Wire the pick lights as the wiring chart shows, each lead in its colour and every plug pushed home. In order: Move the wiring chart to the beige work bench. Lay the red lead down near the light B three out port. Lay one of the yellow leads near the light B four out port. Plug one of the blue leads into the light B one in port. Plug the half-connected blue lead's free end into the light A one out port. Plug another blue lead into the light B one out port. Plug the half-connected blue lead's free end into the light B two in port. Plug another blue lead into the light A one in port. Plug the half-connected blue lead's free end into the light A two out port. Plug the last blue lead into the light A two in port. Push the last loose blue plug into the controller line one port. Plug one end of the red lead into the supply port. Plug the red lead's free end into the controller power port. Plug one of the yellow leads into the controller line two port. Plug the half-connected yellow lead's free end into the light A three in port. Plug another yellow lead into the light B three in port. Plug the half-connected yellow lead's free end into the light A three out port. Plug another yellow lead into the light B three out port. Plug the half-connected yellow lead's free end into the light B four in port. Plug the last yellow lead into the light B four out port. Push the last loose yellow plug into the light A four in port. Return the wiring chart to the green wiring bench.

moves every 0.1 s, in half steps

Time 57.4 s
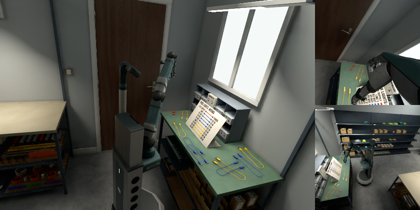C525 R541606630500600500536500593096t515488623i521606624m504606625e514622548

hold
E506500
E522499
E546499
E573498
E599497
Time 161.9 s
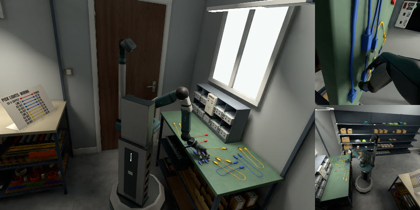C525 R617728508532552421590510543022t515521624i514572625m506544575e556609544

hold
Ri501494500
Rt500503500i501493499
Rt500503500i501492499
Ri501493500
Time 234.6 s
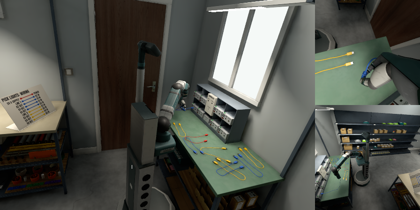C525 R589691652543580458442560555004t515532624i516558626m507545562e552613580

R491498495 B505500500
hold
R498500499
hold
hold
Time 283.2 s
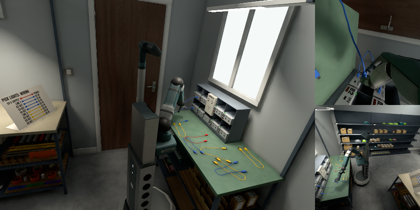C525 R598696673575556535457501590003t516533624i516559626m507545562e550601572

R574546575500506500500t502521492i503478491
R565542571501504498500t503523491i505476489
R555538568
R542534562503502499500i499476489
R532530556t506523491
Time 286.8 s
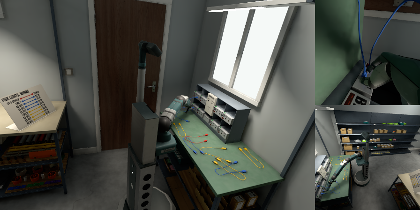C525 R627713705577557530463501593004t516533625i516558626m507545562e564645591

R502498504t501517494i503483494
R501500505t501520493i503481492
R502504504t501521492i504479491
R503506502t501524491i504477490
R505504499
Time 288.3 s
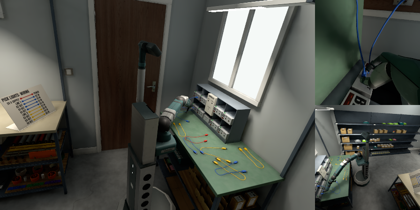C525 R627713706577557530463501593003t516534624i520558626m507545562e564646591

R495502497
R491502495t505523491i501476489
R489500491500498500500t506520493i500479491
R487496487t505513496i500486495
R488498486t502511497i501490497
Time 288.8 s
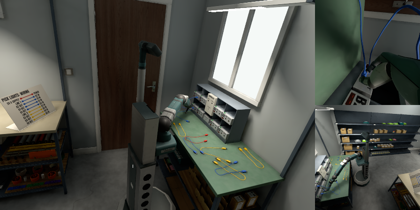C525 R625713704577557530463501593004t519533624i516558626m507545562e563641591

R491498492t500511497
hold
R501500498t499511497
hold
hold
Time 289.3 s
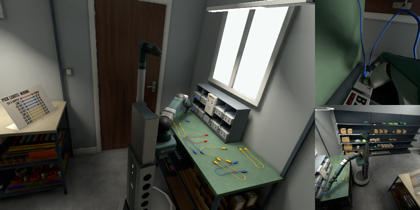C525 R624713703577557530463501593004t519533625i516559626m507545562e563639590

hold
R505496503490496497500
R511496504482494494500
R510498503486496496500t499510497i502488496
R506500501494498499500t499513496i503486495
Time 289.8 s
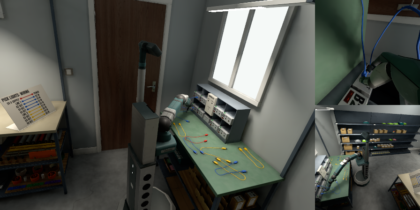C525 R626713703577557528460510591004t518533625i516559626m507545562e563642591

Rt499510497i502488496
R500498500498500499500
hold
R500500500500500500500t499511497
hold
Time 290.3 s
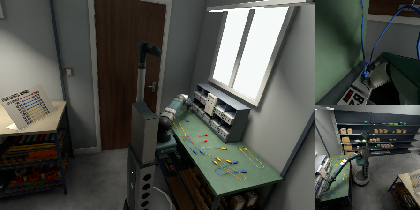C525 R626712704577557527460511591004t517533625i516559626m507545562e563642591

hold
hold
hold
hold
R501502503
R501504505
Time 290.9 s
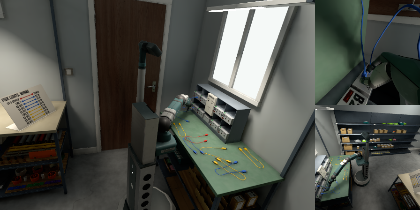C525 R626713704577557527460511591004t516533625i516559626m507545562e563643591

R503504507
R503502507
hold
R502500501
R503500499
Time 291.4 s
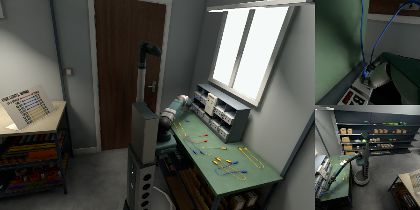C525 R627713705577557527460511591004t516533625i516559626m507545562e564646592

R504500498
R503498499
R501496503
R500498504
R500502504
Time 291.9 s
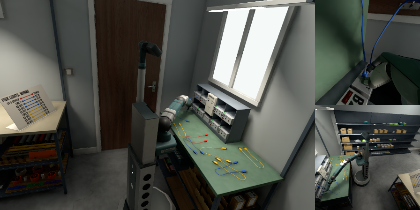C525 R627713706577557527460511591004t517533625i516559626m507545562e564646592

R501504503
R502504501
R503502499t499514496i502486495
R504500498t499516495i503484494
R505498499t499518494i503481493
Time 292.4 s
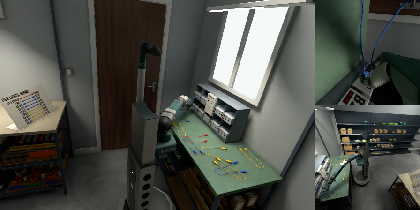C525 R628714705577557527460511591004t517533625i516558626m507545562e564647592

R504496500t500520492i504479491
R505498503t500522491i504477490
R508498502t500523491i504476490
R506500501500500500500
hold
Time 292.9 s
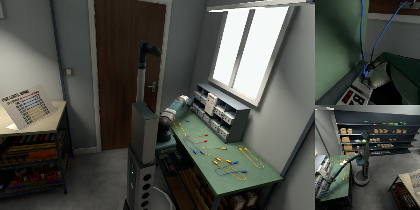C525 R628713706577557527460511591003t518533624i518558626m507545562e564648592

hold
R505500503t500528488i503473486
R507500504t502536482i506465479
R510496503t502538481i506464478
R511494502500502500500
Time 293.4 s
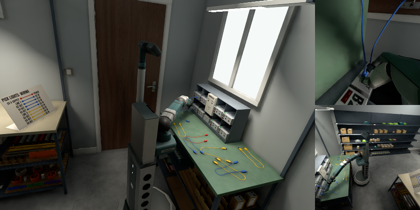C525 R629713706577557527460511591003t518533624i516557625m507545562e564648592

R512498500
R512500495
R514502497
R514504499
R513504501
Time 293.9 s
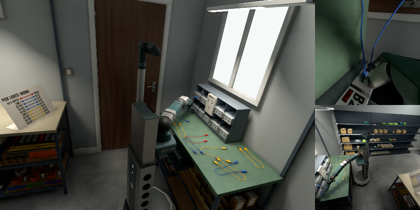C525 R629713706577557526460511591002t518534624i516558625m507545562e565650592

R514504504
R516502507
R516498507
R516496505
R515498502
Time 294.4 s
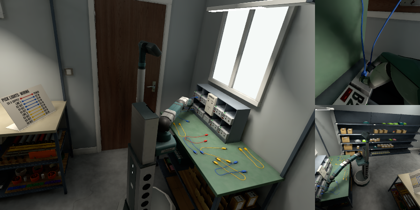C525 R631713707577558526461512591002t519534624i516557625m507545562e565654592

R518500501503502499500t499537481
R520502502t501537481
hold
R518502501
hold
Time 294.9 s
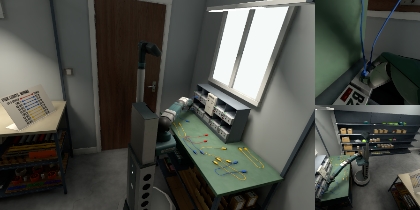C525 R631713707577558526461511591002t520534624i516557625m507545562e565654592

hold
R509502501
R501502498500500500500
R498502499
R498500499
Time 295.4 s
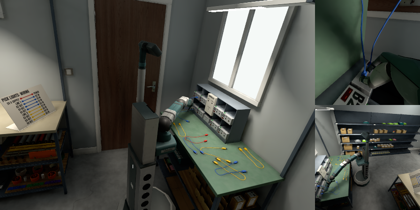C525 R631713707577558526461511591002t519534624i516558625m507545562e565652592

R498500499501500498500
R498500499t501534483i507466481
R497500501500500500500t500528488i506472486m500501499
Rt499521492i504479491
Rt499520493i504480492
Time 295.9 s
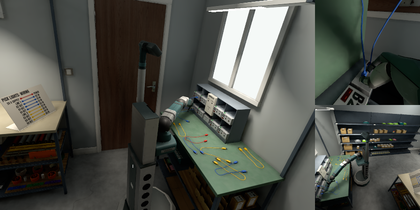C525 R630713707578557527461511591003t519533624i516558625m507546562e565651592

Rt500524491i505476490
Rt500530487i504471485m500500501
R498502499t501534484i503468482
R501498498t502527488i505474487
R503498495t501509497i502491497m500500499
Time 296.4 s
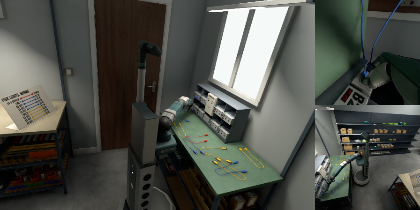C525 R630713707578557527461511591003t519533624i516558626m507546562e565651592

R501498494t500498500i501501500m500500499
R497494493t500496500i500503500
R491488492t500494500i500504499
R480476490500498500500t498493500i499507499m500500502
R472468488t498497500i499507499m500498507
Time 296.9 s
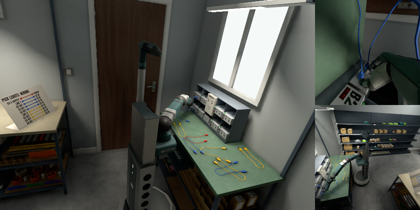C525 R627709705577557527460511591014t518527624i516565625m507545562e564644591

R464458486500496500500t497499500i499504500m499499507
R462458486i499500500m499500506
R471468490499498502500m499500506
R485482494i500498500
R495492497m500499504
